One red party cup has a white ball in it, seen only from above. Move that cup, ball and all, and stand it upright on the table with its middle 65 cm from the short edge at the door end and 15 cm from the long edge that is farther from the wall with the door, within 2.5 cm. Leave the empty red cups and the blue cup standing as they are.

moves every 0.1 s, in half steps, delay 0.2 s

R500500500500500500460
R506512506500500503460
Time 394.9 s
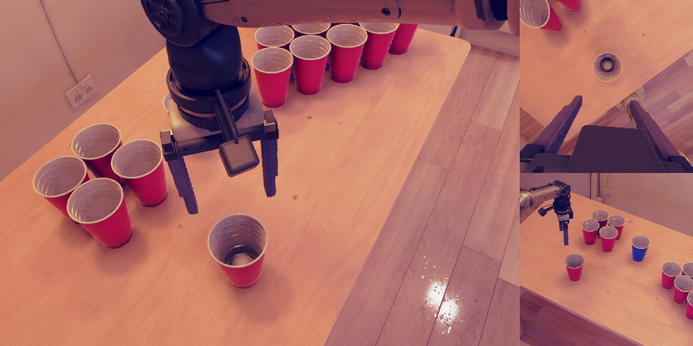C551 R487602317499600500597501523080e544521274

R514530517499500504460
R519550526497500508472
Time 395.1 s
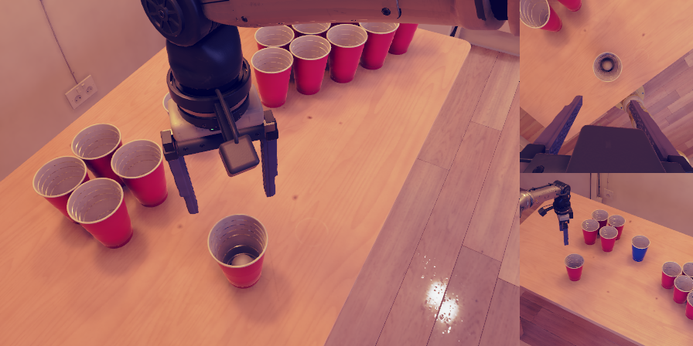C551 R487603317498600500597502523064e544520274

R522566531497500511500
R522574534498500513500
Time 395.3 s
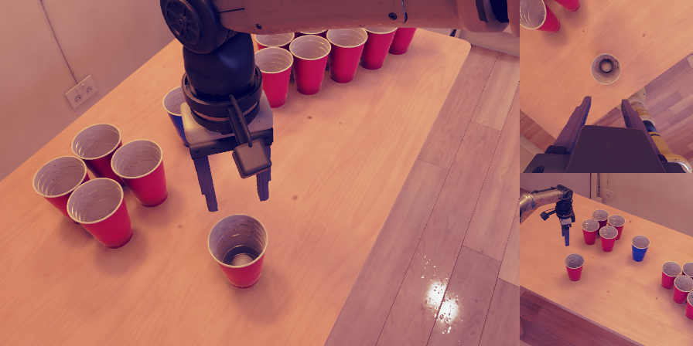C551 R489608320495600499597505523037e545521276

R522576534498500513500
R518576530497500511500
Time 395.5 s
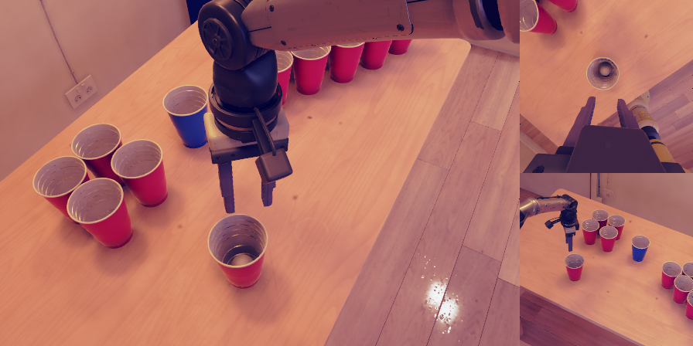C551 R492616324491600498597510523036e546523279

R511576526497500511500
R505568517498500510500
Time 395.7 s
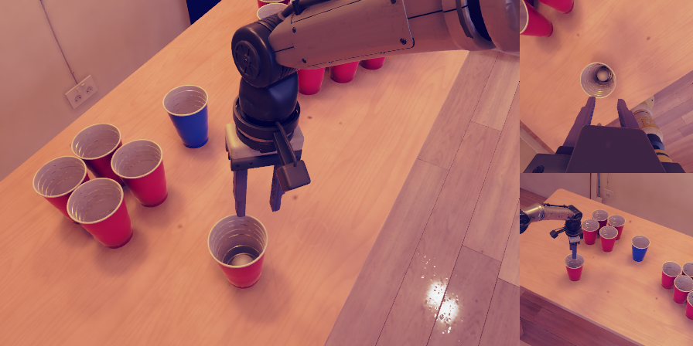C551 R494625327486599496596514523036e546525283

R501552507500500508500
R500532503500500506500
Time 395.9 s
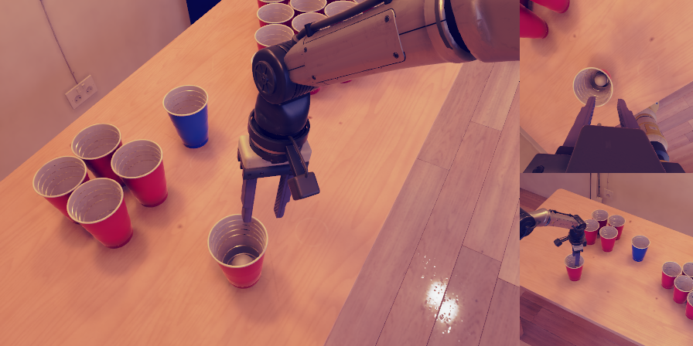C551 R495633330482598495596518523036e545528287

hold
hold
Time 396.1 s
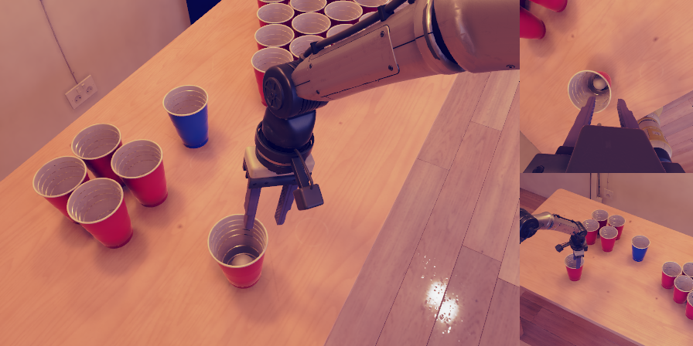C551 R495637330480598495595521523036e544529289

R499500499
hold
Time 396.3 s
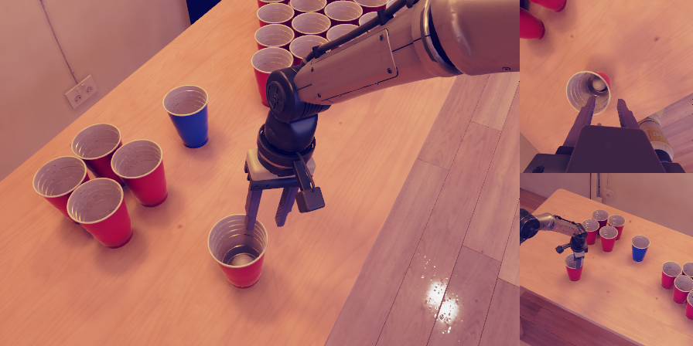C551 R495637330480598495595521523036e544529289

hold
R499500499
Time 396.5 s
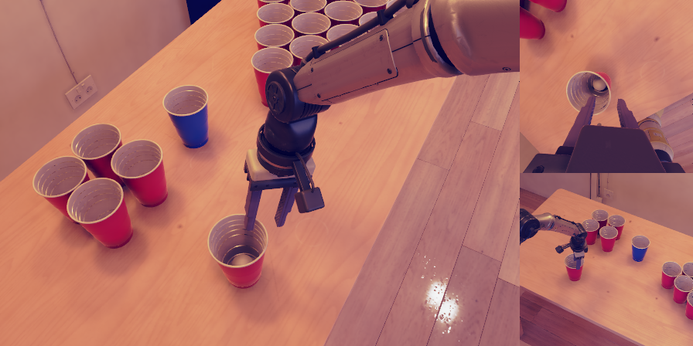C551 R494637330480598495595521523036e544529289

hold
hold
R500504500
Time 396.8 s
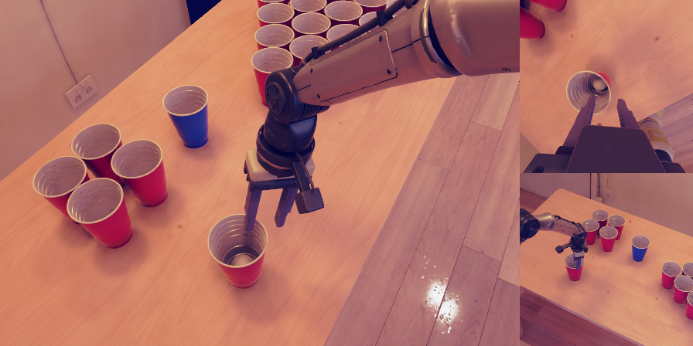C551 R494637330480598495595521523036e544529289

R500522500
R500540500
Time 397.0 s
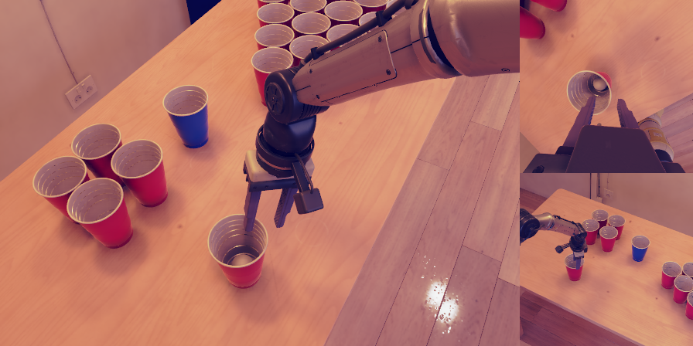C551 R494637330480598496595521523036e544530289

R500548500
R499550499
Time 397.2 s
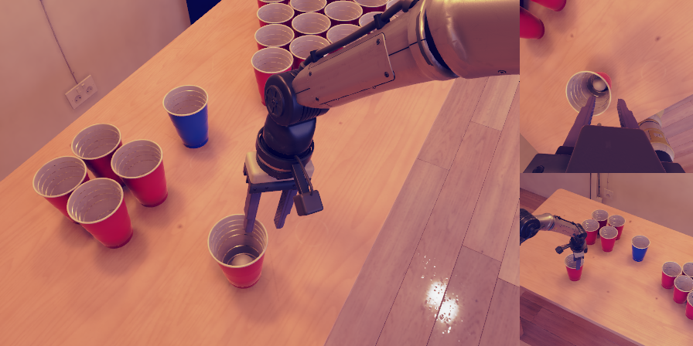C551 R494641330480598495595521523036e543532290

R499542499499500501500
R497528500
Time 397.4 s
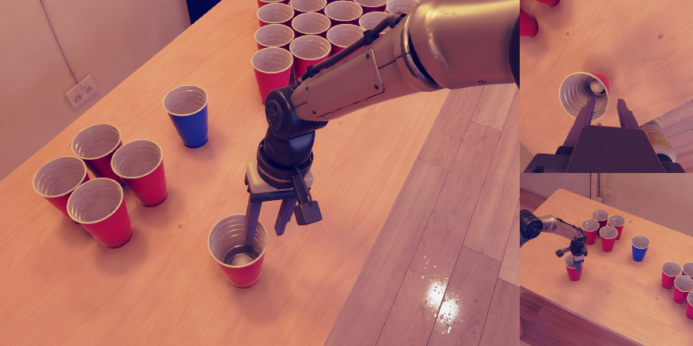C551 R494646330480598495595521523036e541534292

R499514501
R500504500
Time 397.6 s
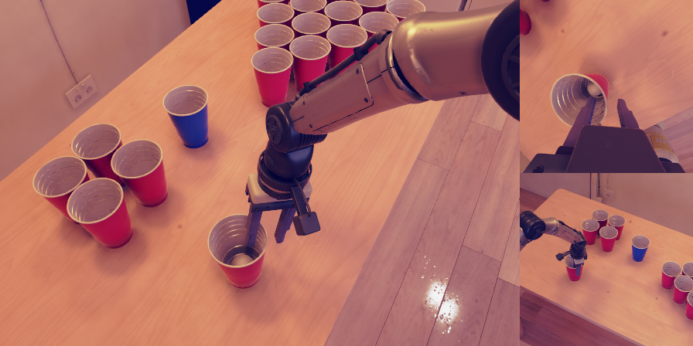C551 R494650329479598495595521523036e540536294

hold
R501500499500500500464
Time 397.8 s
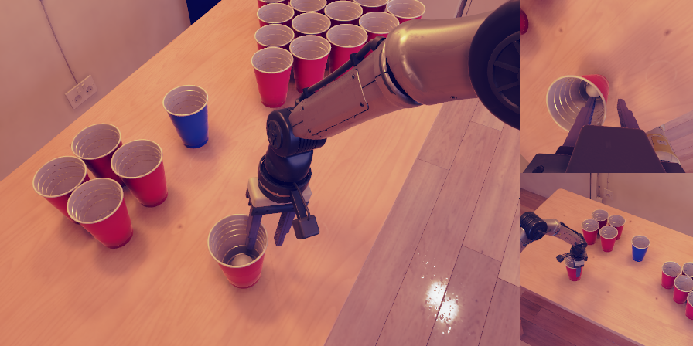C551 R494651330479598495595521523036e540536294

hold
R500500500
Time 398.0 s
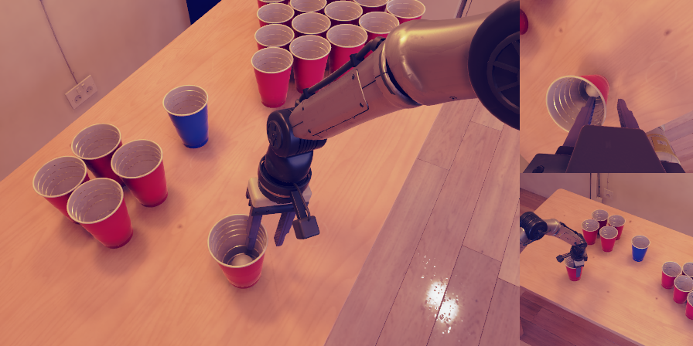C551 R494651330479598495595521523036e540536294

hold
hold
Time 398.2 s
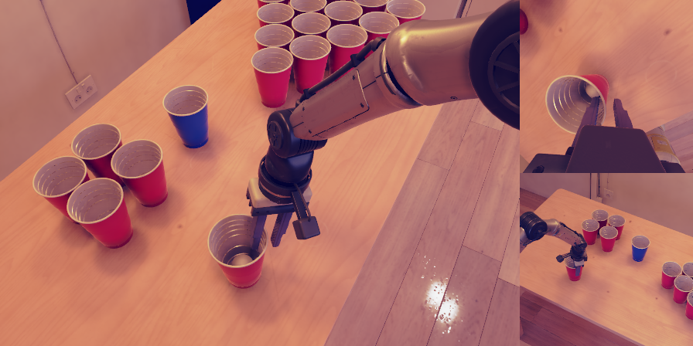C551 R494651329479598495595521523009e540536294

hold
hold
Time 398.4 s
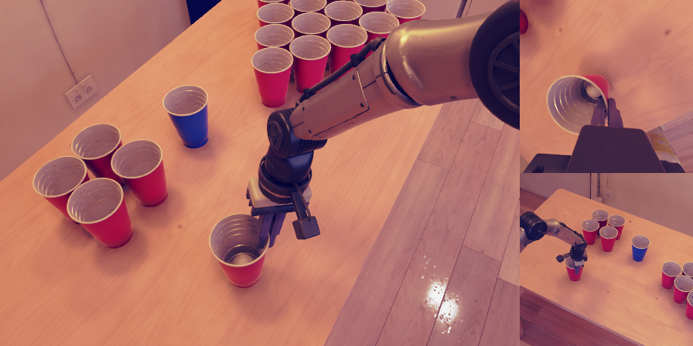C551 R494651329479598495595521523004e540536294

hold
hold
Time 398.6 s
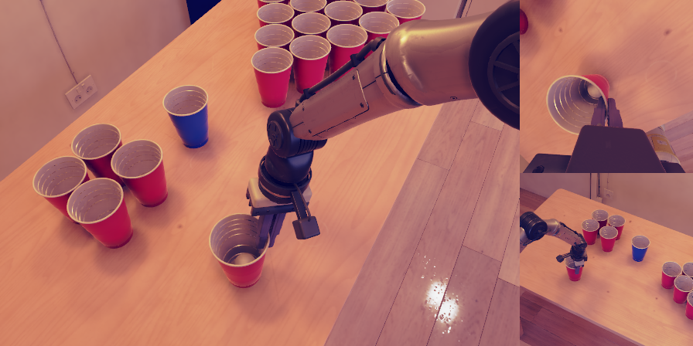C551 R494651329479598495595521523004e540536294

hold
hold
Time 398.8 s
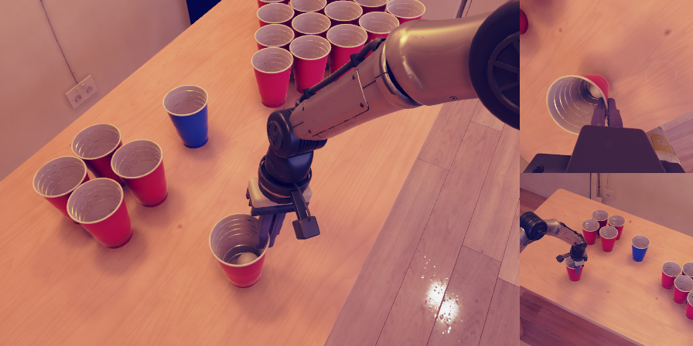C551 R494651329479598495595521523004e540536294

R501498501
hold
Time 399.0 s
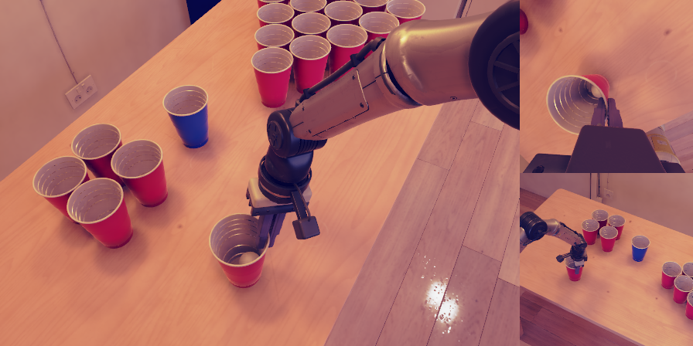C551 R494651329479598495595521523004e540536294

hold
hold
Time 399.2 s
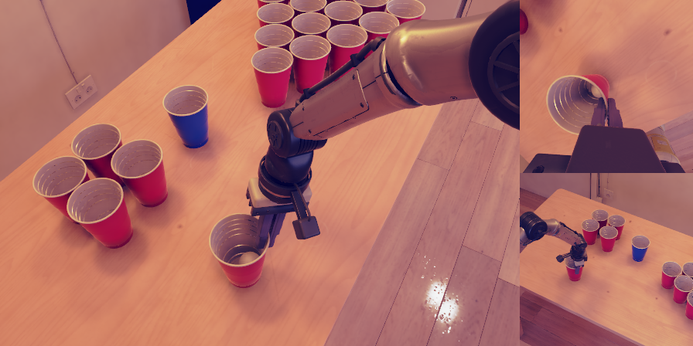C551 R494651330479598495595521523004e540536294

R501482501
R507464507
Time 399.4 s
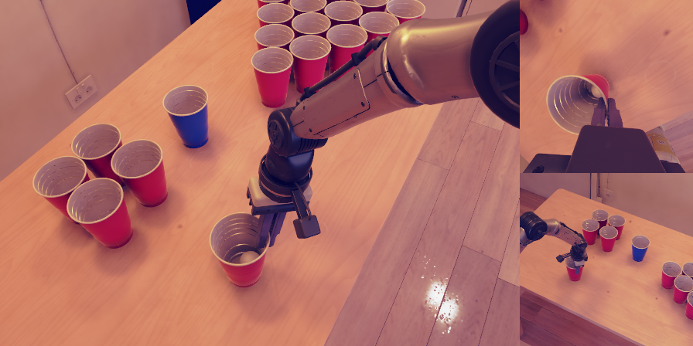C551 R494651330479598495595521523004e540536294

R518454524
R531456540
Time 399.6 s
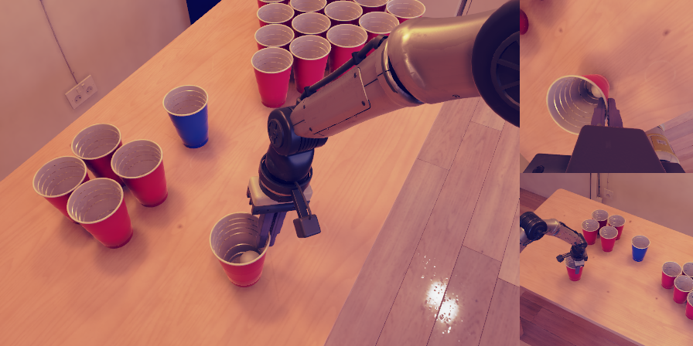C551 R494648330479598495595522523004e541534293

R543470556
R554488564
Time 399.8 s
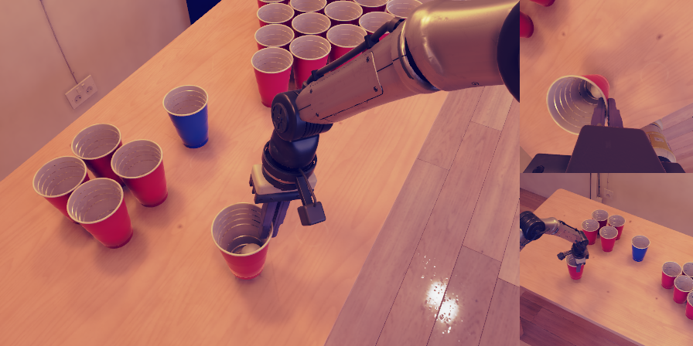C551 R497643333479598495595522523004e545532293

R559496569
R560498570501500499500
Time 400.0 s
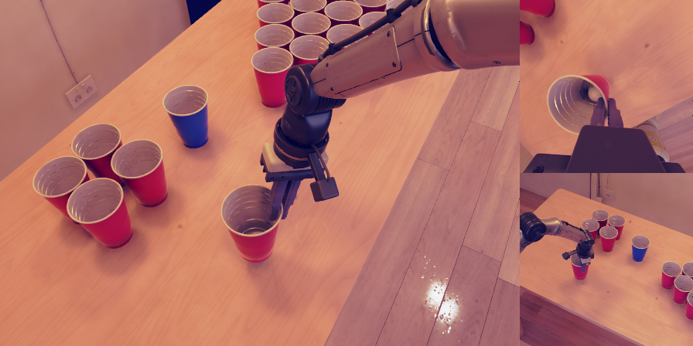C551 R502641340479598495595522523005e548533297

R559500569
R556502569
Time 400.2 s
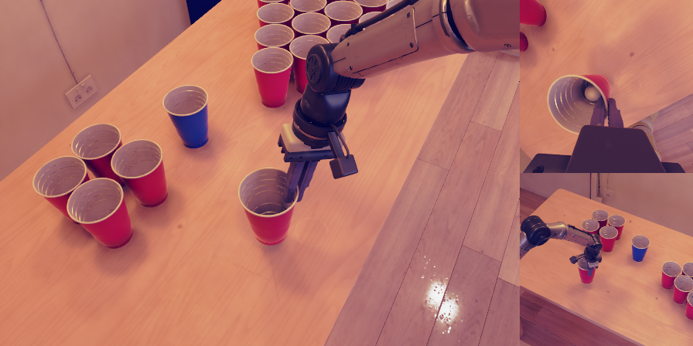C551 R509640348479598495595522523005e551534301

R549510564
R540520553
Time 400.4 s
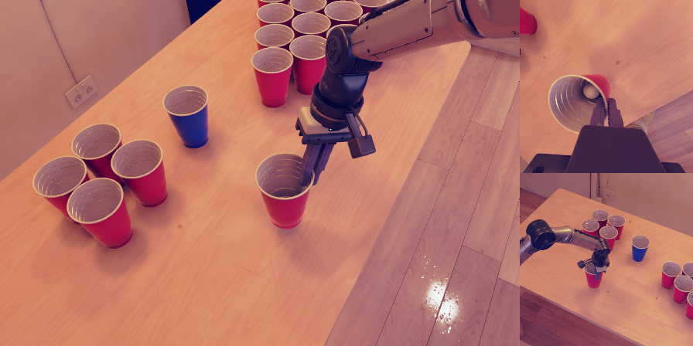C551 R515640355479598495595521523006e554536305

R528528534
R515528519
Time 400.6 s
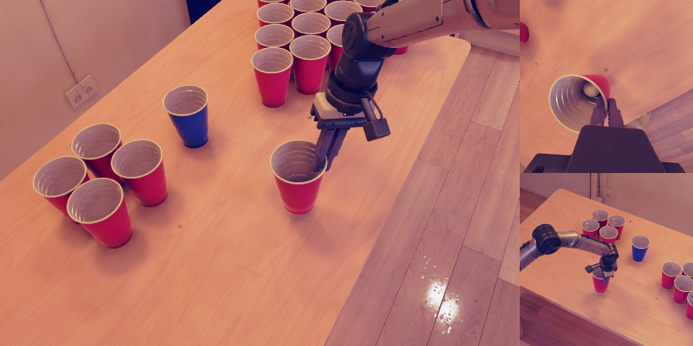C551 R521642362479598495595521523004e556539310

R504518507
R500506503
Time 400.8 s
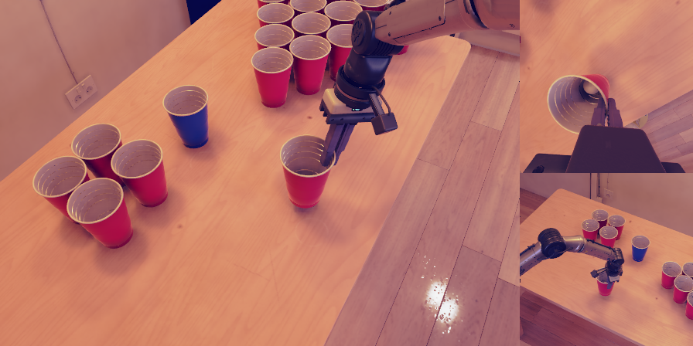C551 R523645365479598495595521523004e556542312

hold
hold
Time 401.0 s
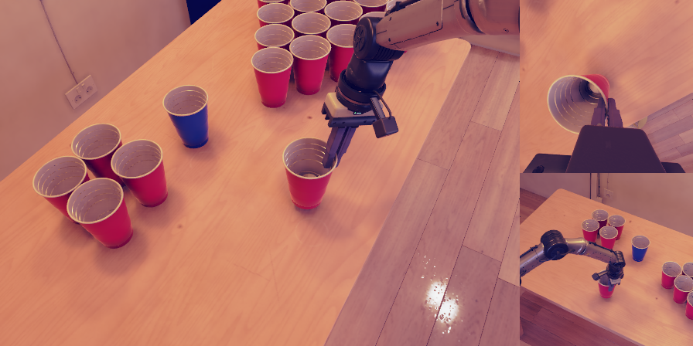C551 R524646366479598495595521523004e556542312

R500512500
R500522500
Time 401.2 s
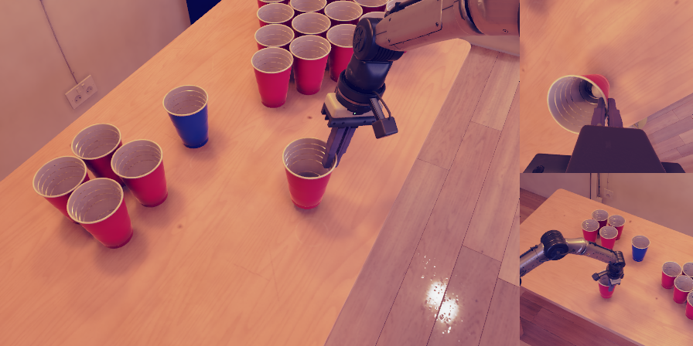C551 R524647366480598495595521523004e556542312

R500522500
R499516501
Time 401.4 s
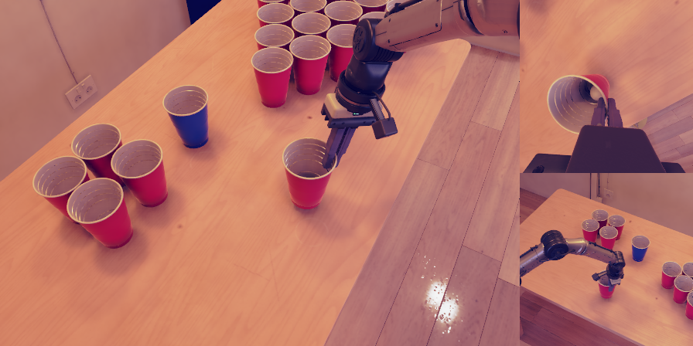C551 R524648366480598495595521523004e556543313

R499508501
R500502500
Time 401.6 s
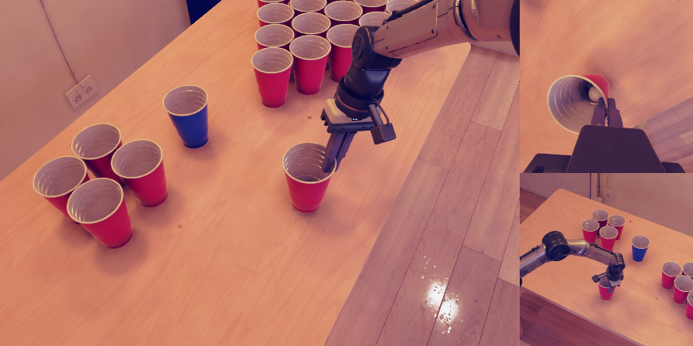C551 R524651366480598495595521523004e556545314

hold
hold
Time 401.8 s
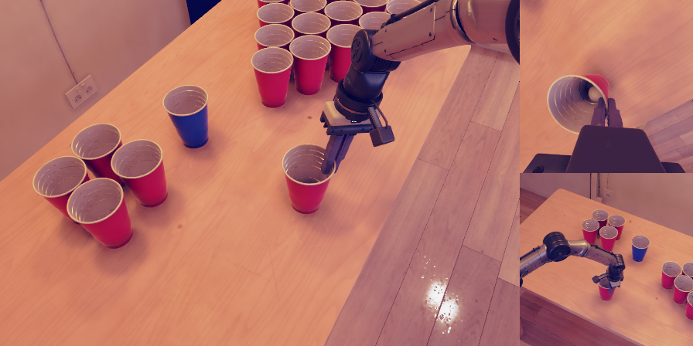C551 R523651366480598495595521523004e556545314

R500502500500500500517
hold
hold
